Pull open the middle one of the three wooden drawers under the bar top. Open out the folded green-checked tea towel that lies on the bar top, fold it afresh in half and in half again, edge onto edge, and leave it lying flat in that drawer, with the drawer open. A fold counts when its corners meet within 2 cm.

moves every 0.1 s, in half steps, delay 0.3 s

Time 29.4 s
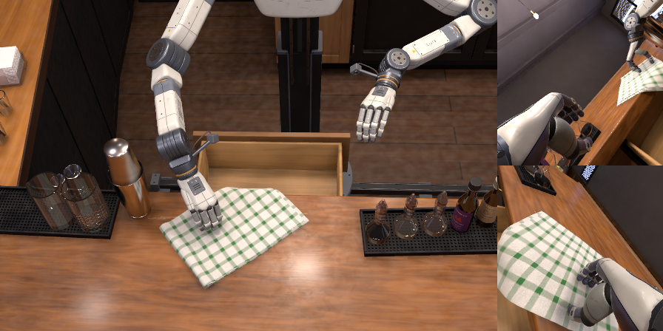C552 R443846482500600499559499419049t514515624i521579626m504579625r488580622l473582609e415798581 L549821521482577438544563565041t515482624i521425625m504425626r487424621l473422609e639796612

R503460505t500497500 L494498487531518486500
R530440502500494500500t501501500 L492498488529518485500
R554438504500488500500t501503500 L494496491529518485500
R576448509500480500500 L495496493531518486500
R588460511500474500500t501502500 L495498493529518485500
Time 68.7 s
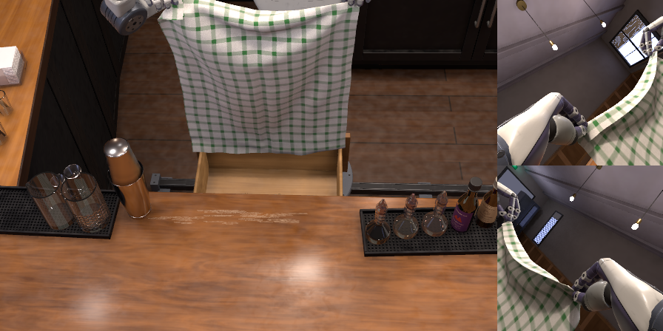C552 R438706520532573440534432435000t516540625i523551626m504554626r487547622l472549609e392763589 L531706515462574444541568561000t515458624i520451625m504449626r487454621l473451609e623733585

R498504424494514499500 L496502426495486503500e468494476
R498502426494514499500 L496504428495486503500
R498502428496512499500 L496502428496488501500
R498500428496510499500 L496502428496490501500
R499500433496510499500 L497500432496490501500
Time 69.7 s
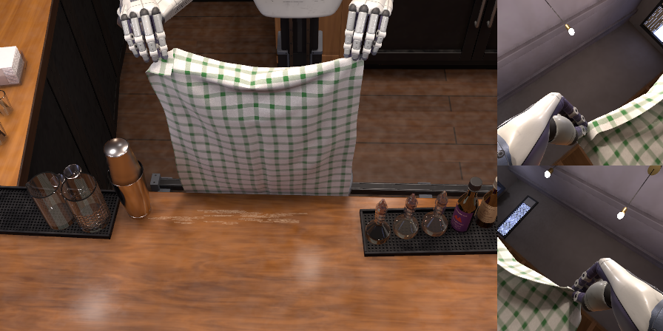C552 R436708484520567429519426435000t516540625i523551626m504554626r487547622l472549609e405761578 L529708479472567431525574562000t515458624i520451625m504449626r487454621l473451609e607733572

hold
hold
hold
hold
hold
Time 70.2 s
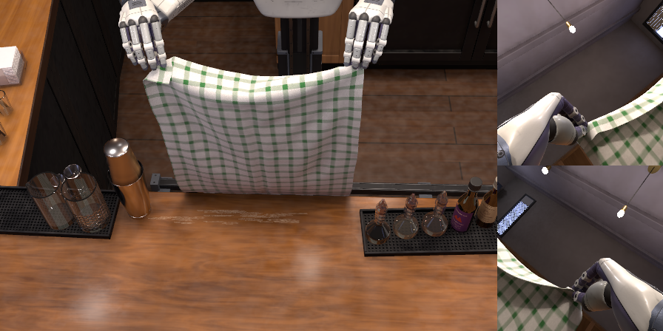C552 R435707480519567428518426435000t516540625i523551626m504554626r487547622l472549609e407760576 L529707475473567431524574562000t515458624i520451625m504449626r487454621l473451609e604733571

hold
hold
hold
hold
hold
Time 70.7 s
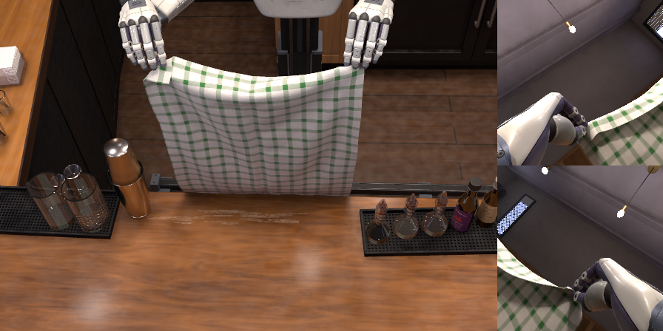C552 R435708480519567428518426435000t516540625i523551626m504554626r487547622l472549609e407760576 L529708475473567431524574562000t515458624i520451625m504449626r487454621l473451609e604733571

hold
hold
hold
hold
hold
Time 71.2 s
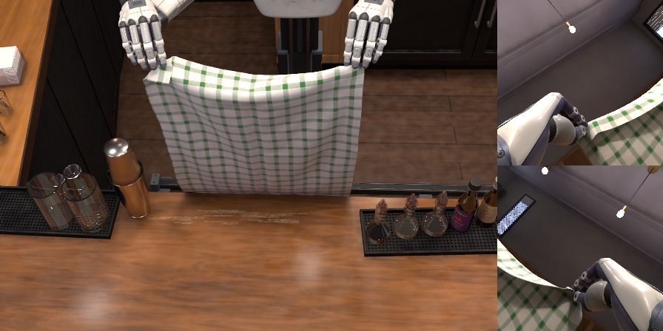C552 R435708480519567428518426435000t516540625i523551626m504554626r487547622l472549609e407760576 L529708475473567431524574562000t515458624i520451625m504449626r487454621l473451609e604733571

hold
hold
hold
hold
hold
hold
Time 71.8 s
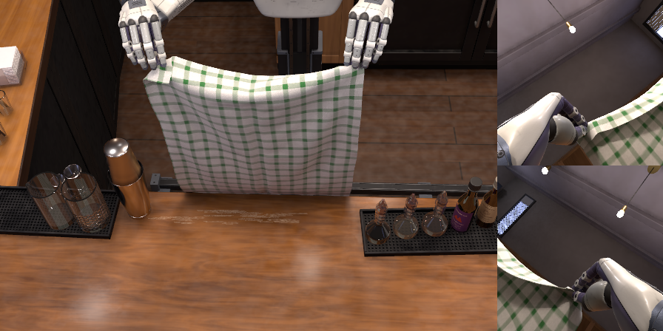C552 R435708480519567428518426435000t516540625i523551626m504554626r487547622l472549609e407760576 L529707475473567431524574562000t515458624i520451625m504449626r487454621l473451609e604733571

R500510478502506500500 L500510478500496498500
R499524455502510500500 L499524455502494498500
R500538437504512501500 L496538436504494499500
R497544430504514501500 L495546430504492499500
R500548429504514501500 L495550430504492499500
R498550435504514501500 L496550434504492499500
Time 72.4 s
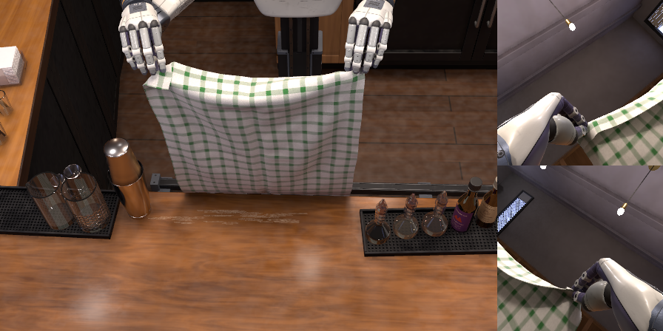C552 R435709476516568428515426434000t516540625i523551626m504554626r487547622l472549609e409759575 L528709471475568431523574563000t515458624i520451625m504449626r487454621l473451609e601733569

R499552441506512501500 L496550438504492499500e453514481
R499552443506510501500 L495552442504492499500e449510480
R497556440504510501500 L497556442504492499500
R497560440504508501500 L497562442504492499500
R499564443504508501500 L497564442504492499500
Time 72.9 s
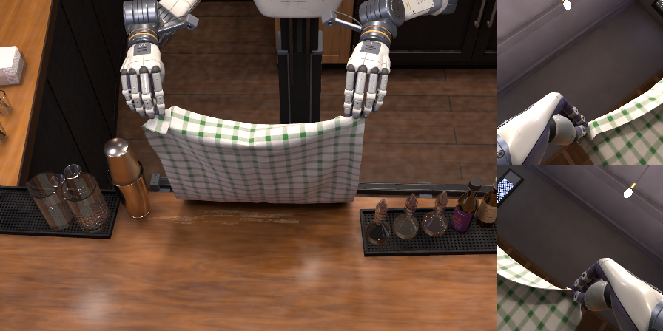C552 R434724457507572431508430429000t516540625i523551626m504554626r487547622l472549609e420759570 L527724452480571433520570569000t515458624i520451625m504449626r487454621l473451609e587738562

R498564447504506501500 L496562446504494499500
R499566453506506501500 L497564453504494499500
R499566461506506499500 L497568461504494499500
R499568471506506501500 L497570471504496499500
R498570481504504501500 L500570480505496497500
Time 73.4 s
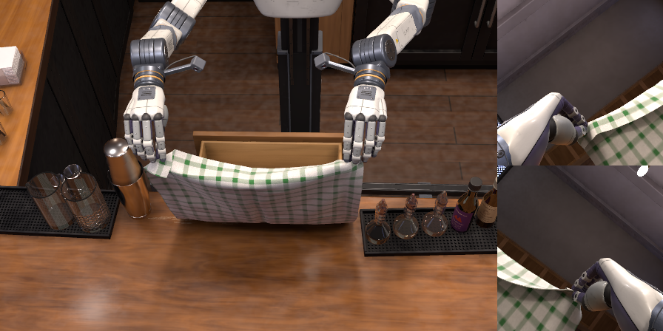C552 R433739444503574433504433426000t516540625i523551626m504554626r487547622l472549609e428757567 L527738439485575435516567573000t515458624i520451625m504449626r487454621l473451609e574743558

R500566488504504501500 L501566486504498499500
R500566490504504499500 L500564490504498499500
R502562492504504501500 L498562491
R501564494506502501500 L499562494504500499500
R499562494504502501500 L501564496506500499500
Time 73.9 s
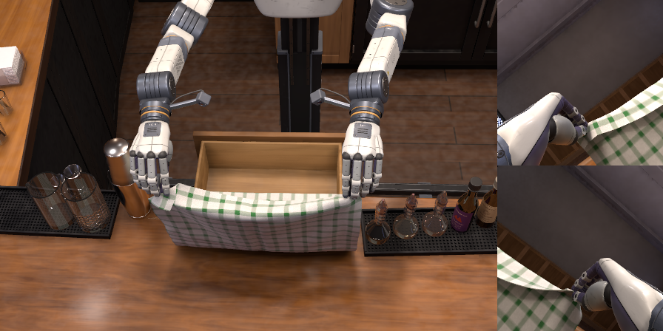C552 R433758437500578437500437422000t516540625i523551626m504554626r487547622l472549609e436758565 L526758431488578438515563576000t515458624i520451625m504449626r487454621l473451609e561751557

R499564496506502499500 L500564498506500499500
R500570502508502500500 L500570502507502497500
R500570508510500500500 L500570508509504498500
R500576522512498500500 L502572521513506498500e558528497
R501570537514498501500 L503570535515508497500e578524497
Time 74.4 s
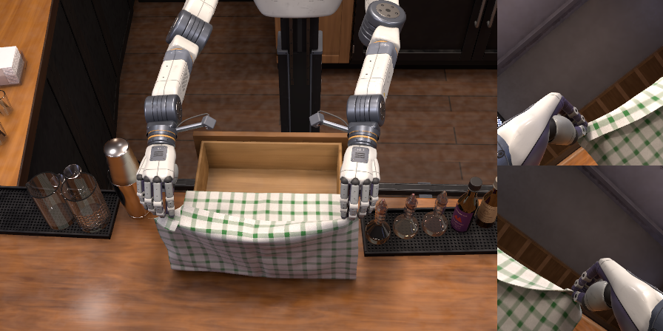C552 R433775435499581441498441419000t516540625i523551626m504554626r487547622l472549609e437764564 L526775430489581442515559579000t515458624i520451625m504449626r487454621l473451609e558759556

R503566547514496501500e444578528 L503568545515510497500e585522502
R502562553516496499500e448564529 L504564554517510497500
R502558555516496499500e454554528 L503558558517510497500
R504558556518496499500e462548529 L501556557517510495500
R503560558518494499500e463546532 L503560558517510495500
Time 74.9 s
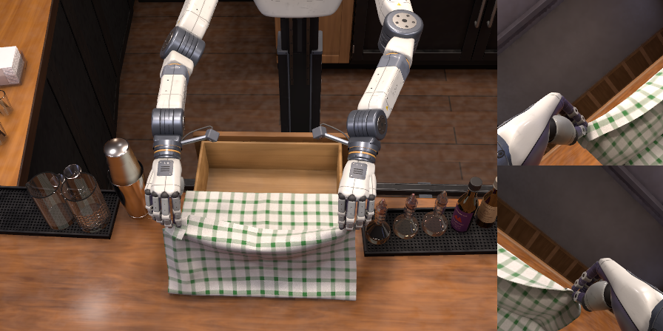C552 R433792442499586449500449414000t516540625i523551626m504554626r487547622l472549609e429779568 L526792437488586451521551584000t515458624i520451625m504449626r487454621l473451609e572764556

R504560556518494499500e466538530 L504560556517510495500
R501560557518494499500 L503560558517510495500
R503560560518494499500 L501560559518510493500
R502558562518494501500 L502558562518510493500
R502556562518494501500 L502556564518508493500
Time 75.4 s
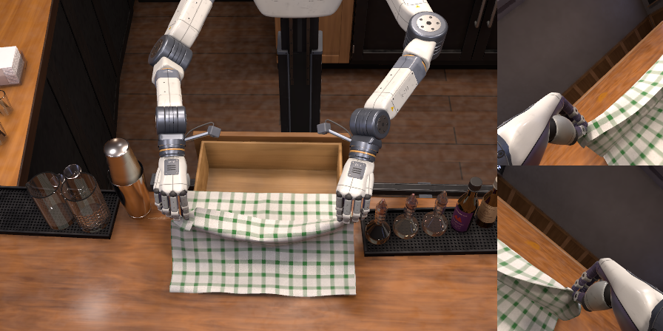C552 R434810459501594465504465407000t516540625i523551626m504554626r487547622l472549609e416794578 L527809454488593466531536588000t515458624i520451625m504449626r487454621l473451609e590770559

R502556564520492502500 L504558566518508493500
R502554564520492502500 L502554565518508493500
R504550562518492501500 L502550564518508493500
R503544558516494501500 L501542557516506493500
R502536551514494501500 L501534549513506494500e519500510
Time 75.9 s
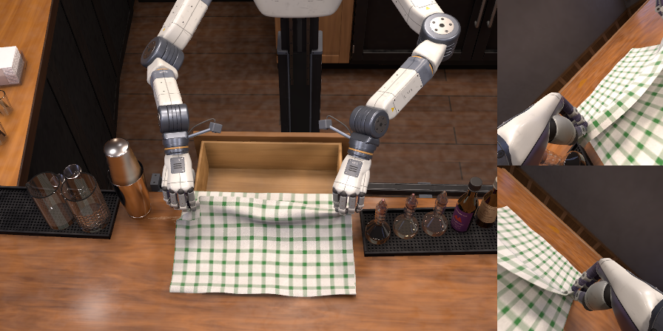C552 R435825476501598481510481402000t514543624i523552626m504549624r487547622l472549609e409802587 L528825471492598482540520589000t515458624i520451625m504449626r487454621l473451609e598774563

R502526541512494500500m500497499 L500526541511504496500
R501514525 L501516525
R500506508
hold
hold
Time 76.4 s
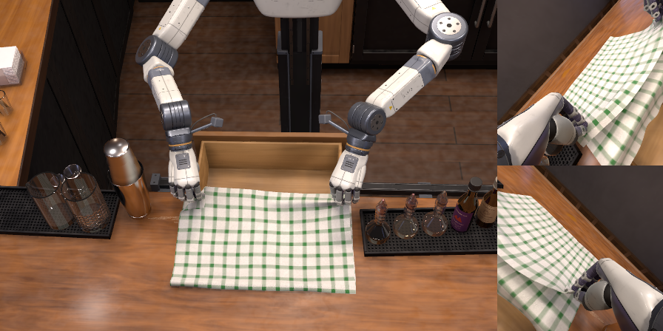C552 R436834489501600493515493401000t514544624i523552626m504549624r487547622l472549609e405805593 L529834484497600493545508589000t515458624i520451625m504449626r487454621l473451609e602776565

L500500500500502500500
L500500500
hold
hold
hold
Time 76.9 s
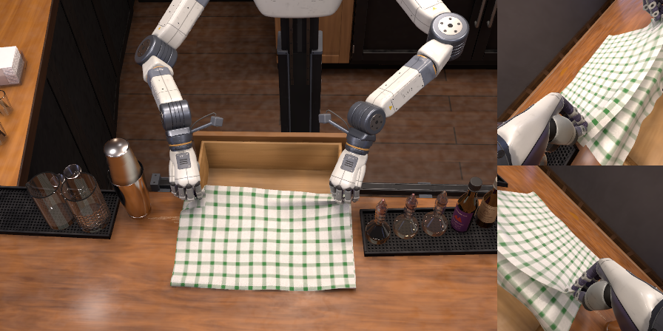C552 R436835490501600493515493401000t514544624i523552626m504549624r487547622l472549609e405805593 L529835485497600494545507589000t515458624i520451625m504449626r487454621l473451609e602776565

R500500502502490500500 L500500502502500498500
R499500506502478502500 L499500504
R496502509504470503500 L499502506504500499500
R495504513504466501500 L498504510504502499500
R496506520504466501500 L499504514505502497500
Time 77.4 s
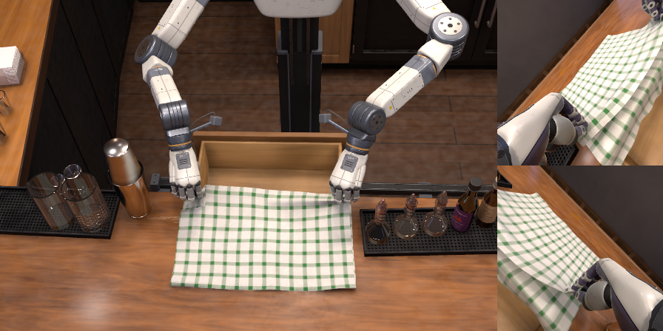C552 R436835490501600494523494403000t514544624i523552626m504549624r487547622l472549609e404805593 L529835485497600495546506589000t515458624i520451625m504449626r487454621l473451609e602775565

R497508524504464501500 L500508520
R499512535506464501500 L502512531504500499500t503478491
R500516545506466501500 L502518541504502499500
R500522553504474503500 L501522549504502499500
R500526553502484500500 L502524551
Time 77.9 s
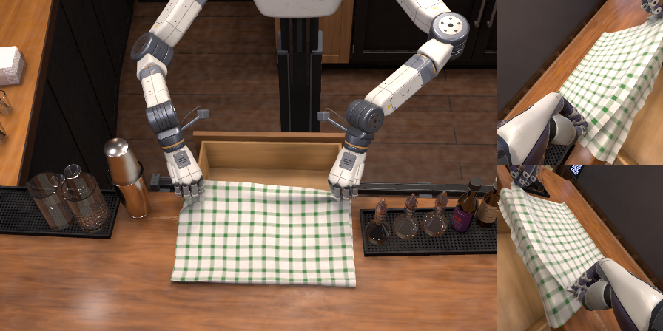C552 R435837496501600498552498414000t514544623i524552626m504549624r487547622l472549609e402803594 L529837490499600498547502588000t515458624i520451625m504449626r487454621l473451609e604776566

R500522543 L500522543e518506512
R502516531500498500500 L501518529e515500509
R502514521 L500514520
R501514516 L501512516
L502508509
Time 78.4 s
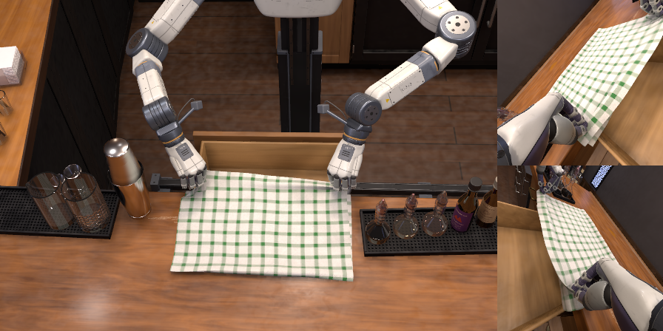C552 R436842508500600500563500422000t514544623i524552626m504549624r487547622l472549609e397806602 L529842501499600500547501588000t515458624i521451625m504449626r487454621l473451609e609778569

L501504504
hold
hold
hold
hold
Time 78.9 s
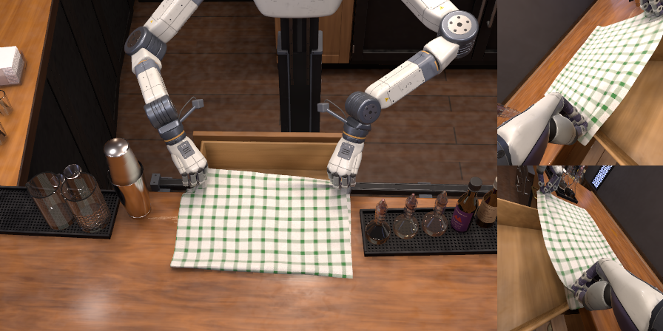C552 R436844510500600500563500422000t514544623i524552626m504549624r487547622l472549609e395807604 L530844503499600500547500588000t515458624i521451625m504449626r487454621l473451609e610778570

hold
hold
hold
hold
hold
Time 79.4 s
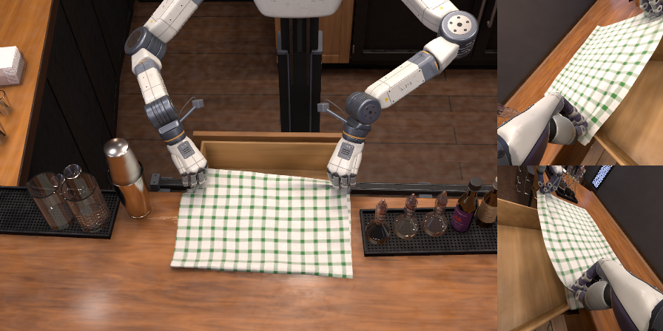C552 R436844510500600500563500422000t514544623i524552626m504549624r487547622l472549609e396807604 L530844503500600500547500588000t515458624i521451625m504449626r487454621l473451609e610778570

hold
hold
hold
R505502507 L504500501
R508504514 L506502499
R509504518 L510502500
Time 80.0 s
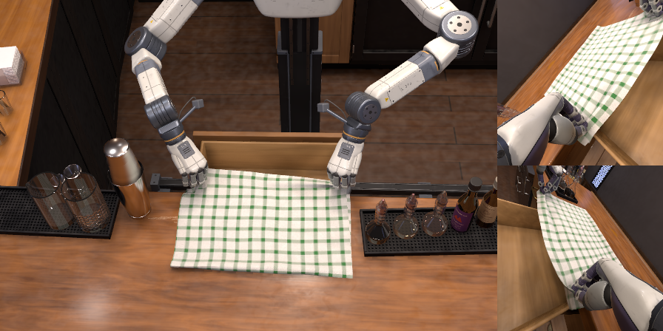C552 R436844510500600500563500422000t514544623i524552626m504549624r487547622l472549609e396807604 L530844503500600500547500588000t515458624i521451625m504449626r487454621l473451609e610778570

R511504518 L510502502
R511504516e492498511 L508500502
R508504514 L508500500
hold
R502502502 L502502500
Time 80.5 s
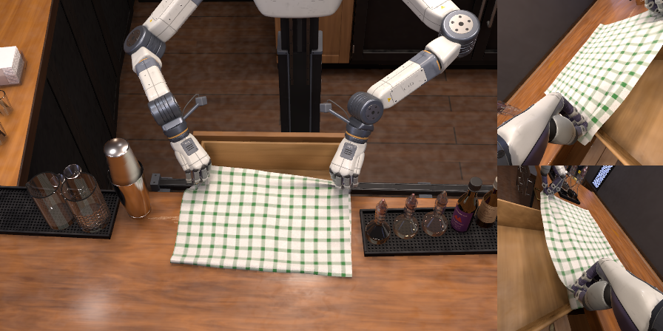C552 R438845513500600500563500422000t514544623i524552626m504549624r487547622l472549609e394808607 L532844503499600500547500588000t515458624i521451625m504449626r487454621l473451609e611778570

hold
hold
hold
hold
hold
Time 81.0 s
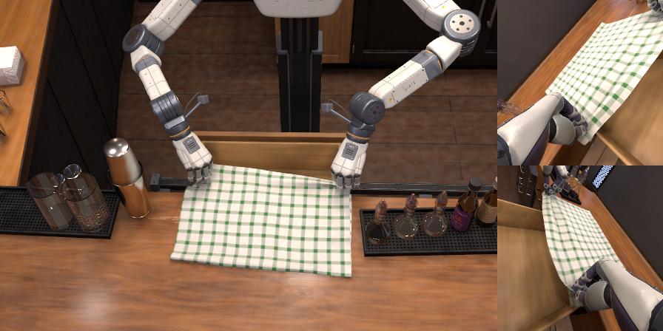C552 R439845515500600500563500422000t514544623i524552626m504549624r487547622l472549609e394807608 L532844503500600500547500588000t515458624i521451625m504449626r487454621l473451609e612778571

hold
hold
hold
R500484492498510498500 L500484492498498500500
R497468483496522497500 L499470485496498501500
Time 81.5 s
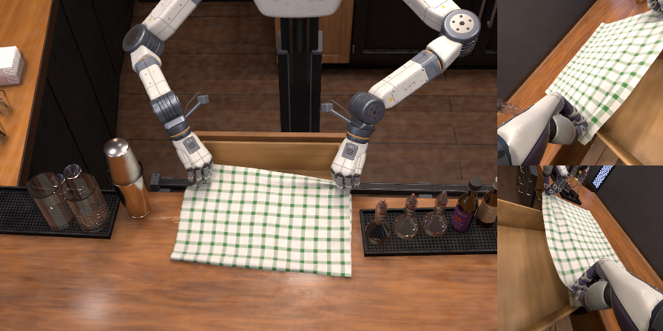C552 R439845515500600500563500422000t514544623i524552626m504549624r487547622l472549609e394807608 L532844503500600500547500588000t515458624i521451625m504449626r487454621l473451609e612778571

R497456475493530497500 L496456479493498503500
R497450473493532497500 L496454477493496505500
R496444467491534494500 L495446473491496504500
R495440464489534496500 L496442469489496504500
R495434460489530496500 L497436465489496506500e495478493
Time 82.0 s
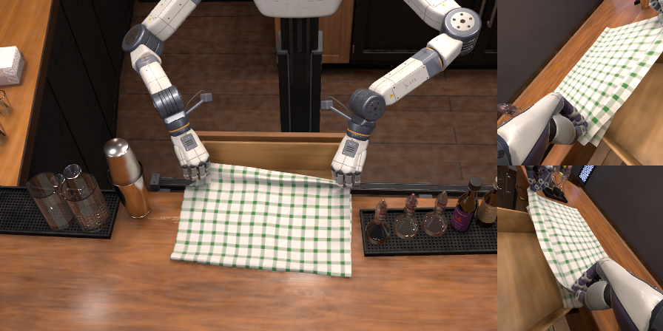C552 R438837510502600496547495412000t514544623i524552626m504549624r487547622l472549609e394806607 L532836499498600496546505589000t515458624i521451625m504449626r487454621l473451609e611776570

R496430456487524495500 L497434463487494506500e495474493
R497426451485520495500 L496428458484494507500
R496424446484516497500 L495424454484494507500
R495422444482514497500 L495424450484492507500
R495420442480512496500 L494422446482492507500
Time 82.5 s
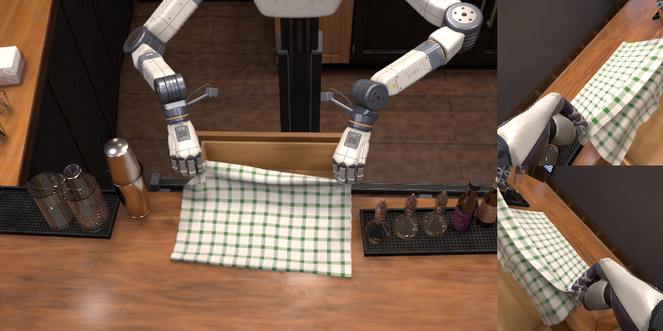C552 R437819499504599484523483404000t514544623i524552626m504549624r487547622l472549609e397804600 L530819489493599485541517590000t515458624i521451625m504449626r487454621l473451609e611770569

R497424442480512496500 L496424446482492507500
R497424442482510499500 L496424446482492507500e480478488
R497424442482508499500 L496424448480492506500e480472488
R497420442480508498500 L498424449480492506500
R496424446480506498500t504518492 L497426453480494506500
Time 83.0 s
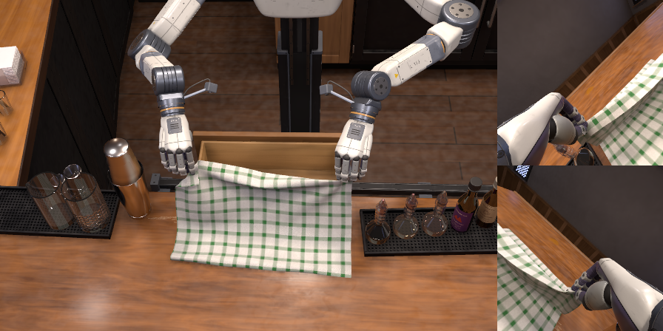C552 R436799483504595468512468406000t514545623i524552626m504549624r487547622l472549609e403798590 L529799475488595470533532589000t515458624i521451625m504449626r487454621l473451609e606766566

R498422447480504498500 L497424453480494506500
R497424451480504498500 L499424455481494504500
R499426455480504498500 L500426457483494505500
R499426455480504498500t504516493 L498426459483494505500
R497424455480502498500 L498424459481494504500e471476490
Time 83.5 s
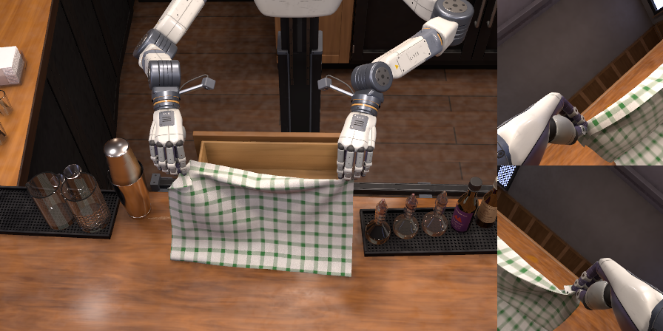C552 R435780469504589454507454412000t513547622i524552626m504550625r487547622l472549609e408791582 L528781463486588455527547584000t515458624i521451625m504449626r487454621l473451609e601761563

R497424453480502500500 L498426459481494504500e469474490
R497426455482502501500 L498428457481494504500
R499430455482502499500 L498434457481494504500
R498436457482502499500 L498438459483494505500
R498448459484502499500 L497448461485496503500
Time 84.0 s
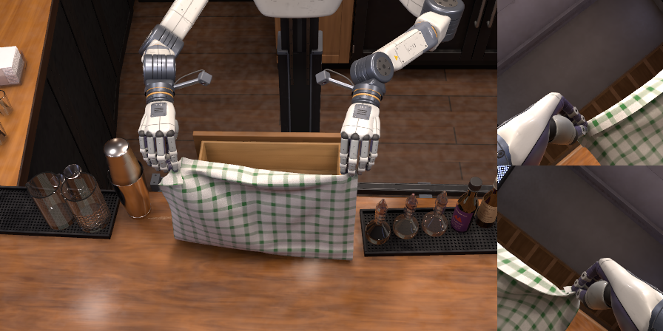C552 R434760457503579439505439421000t513548622i524551626m504551625r487547622l472549609e415781574 L527761451485579441520561577000t515458624i521451625m504449626r487454621l473451609e594756561

R497452463486502499500 L497454463485496503500
R499456465486502499500 L499458465487496504500
R499456465486502499500 L499458465487498504500
R499460465488502500500 L499460465487498502500
R500464467488502500500 L498466467487498502500
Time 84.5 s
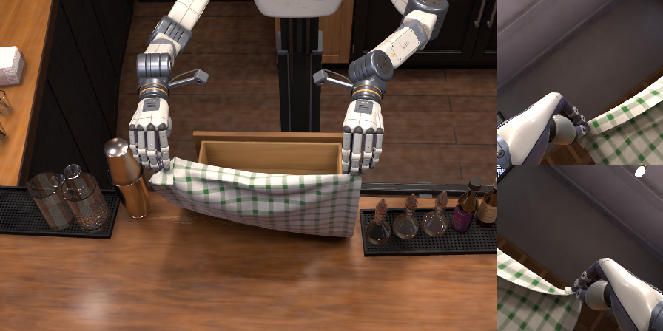C552 R434745446503570429503429430000t513548622i524551626m504551625r487547622l472549609e423769569 L527747440485570430515571568000t515458624i521451625m504449626r487454621l473451609e583752558

R499470473490502500500 L499470471489498502500
R498476479492502500500 L500478478492498500500
R498486487 L500486488
hold
R500498500
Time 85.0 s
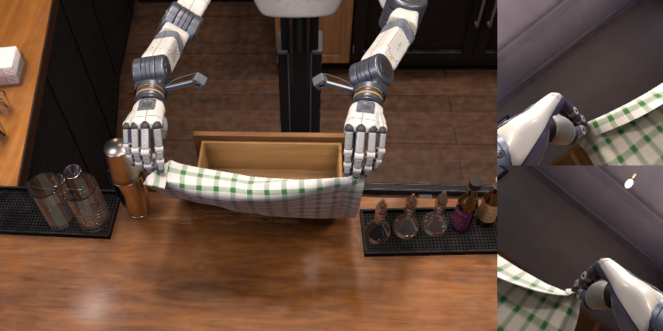C552 R433736437503563422502422437000t513548622i524551626m504551625r487547622l472549609e432756566 L526738432484563424512578562000t515458624i521451625m504449626r487454621l473451609e570748557

hold
R500500500
hold
hold
hold
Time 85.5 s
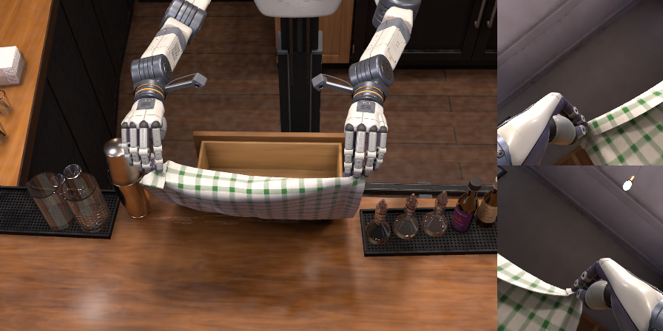C552 R433734436502562421502421438000t513549622i523551626m504551625r487547622l472549609e435752565 L526736431485562423512579561000t515458624i521451625m504449626r487454621l473451609e566747557

hold
hold
hold
hold
hold
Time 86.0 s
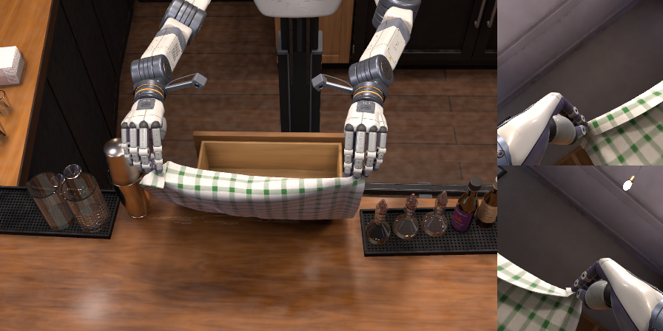C552 R433734436502562421502421438000t513549622i523551626m504552625r487547622l472549609e435752565 L526736431485562423512579561000t515458624i521451625m504449626r487454621l473451609e566747557

R500502500 L500502500
R500520500502500500500 L500520498502500500500
R500540498504500501500 L500540498504500501500
R499558496506500499500 L498558498506500499500
R499562496508500500500 L499564496509500498500
R500566498508500500500 L498566498509500498500
R500566500510500500500 L500564500509500498500e509522498
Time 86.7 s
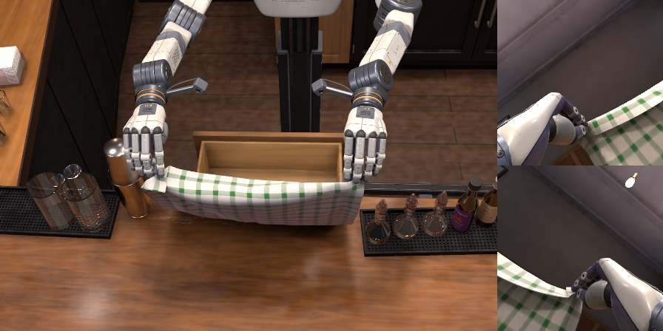C552 R433742436502564423502423436000t512549622i523550626m504552626r487547622l472549609e433757565 L526744431485564424512577562000t515458624i521451625m504449626r487454621l473451609e568750557

R500566502510500502500 L502564502511500498500e508520500
R501560504510500500500 L502558502511500498500e506518501
R500562508510500500500 L501558506511500498500e513518498
R500560510510500500500 L500558508511502498500
R499562514512500500500 L500558510513502498500
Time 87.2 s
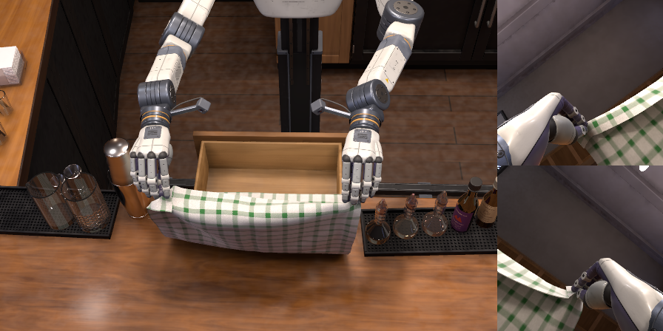C552 R433759436502570429502429430000t512549622i523550626m504552626r487547622l472549609e432766566 L526761431486570430514571569000t515458624i521451625m504449626r487454621l473451609e569756556

R502560519512498500500 L499558514513502498500
R502558523512498500500e475540514 L501556518513504498500
R501558529514498501500e470540519 L501556525513504496500
R501556535514498501500 L502554531513504496500
R503552539514498501500 L501548537513506496500
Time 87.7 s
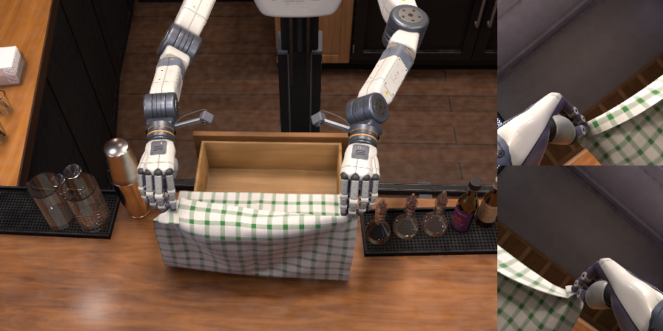C552 R433775440502577437503436423000t512549622i523550626m504552626r487547622l472549609e427777568 L526776434486577438516563576000t515458624i521451625m504449626r487454621l473451609e574762556

R502548543514498501500 L504548544513506496500
R503544547512498500500 L503544547513506496500e552510514
R503540549512498500500 L503540549513506498500
R503536549512498500500 L503534547513506498500
R502528541510496500500 L502528541511506498500
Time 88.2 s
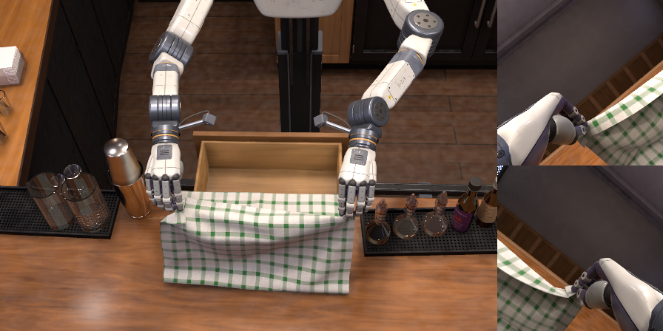C552 R434789451502584446504446416000t512549622i523550626m504552626r487547622l472549609e419788574 L527789444487584448522554581000t515458624i521451625m504449626r487454621l473451609e586767558

R500522533508498500500 L502520533509504498500
R501512518 L500512520
R501504506502500500500
hold
R500500500
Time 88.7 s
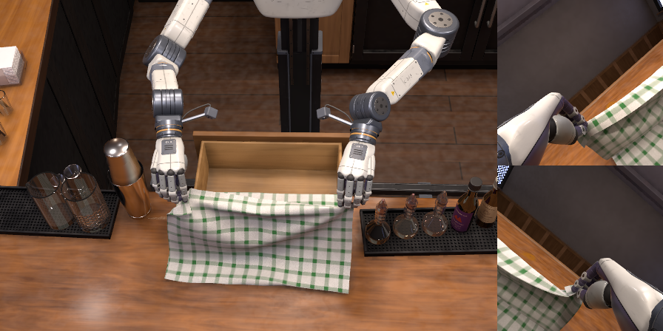C552 R434796461503588453505453412000t512549622i523550626m504552626r487547622l472549609e414795580 L528796454486588455526547584000t515458624i521451625m504449626r487454621l473451609e594768561

R500500500
hold
hold
hold
hold
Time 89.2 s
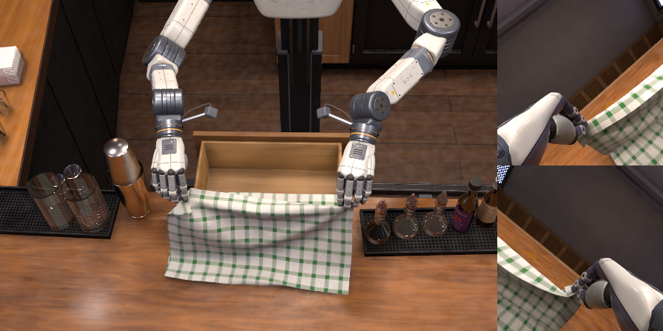C552 R434796461503588453506453412000t512549622i523550626m504552626r487547622l472549609e414795580 L528796454486588455526547584000t515458624i521451625m504449626r487454621l473451609e594769561

hold
hold
hold
hold
hold
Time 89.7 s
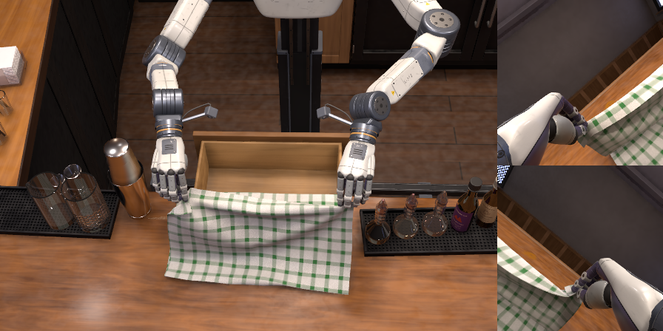C552 R435796461503588453506453412000t512549622i523550626m504552626r487547622l472549609e414795580 L528796454486588455526547584000t515458624i521451625m504449626r487454621l473451609e594768561

hold
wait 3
R495510513502498500500 L496506520502502498500
R493520525506498501500 L494512540504504499500
R489528537508498502500 L493520556509506498500
R490530543508498500500 L493524560509508498500e534502515
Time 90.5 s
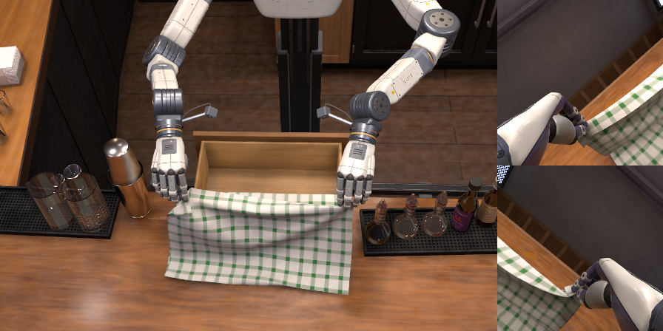C552 R434796462503588454506453412000t512549622i523550626m504552626r487547622l472549609e413795580 L527796456486589456527546584000t515458624i521451625m504449626r487454621l473451609e595769561

R491532545510498500500 L493530560509508496500e533502517
R493536546512498500500 L495532556511506496500e530504516
R495538546512498502500 L494536552511504496500e522510512
R495538546510498502500 L495538548511504496500e520510512
R496534544510498500500 L496538544511506496500e517506509
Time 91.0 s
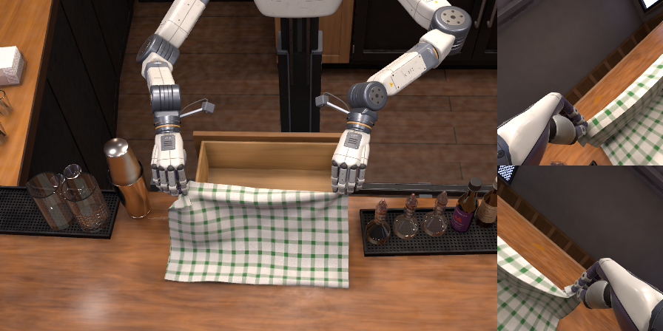C552 R432805473503592461508461408000t512550622i523550626m504552626r487547622l472549609e407800588 L526803471486592463533539586000t515458624i521451625m504449626r487454621l473451609e603770565

R496532540510498500500 L499534538511504498500
R499528535510498502500 L498530532509504498500
R501524529508500502500 L499526524507502497500
R501512516 L499516514
hold
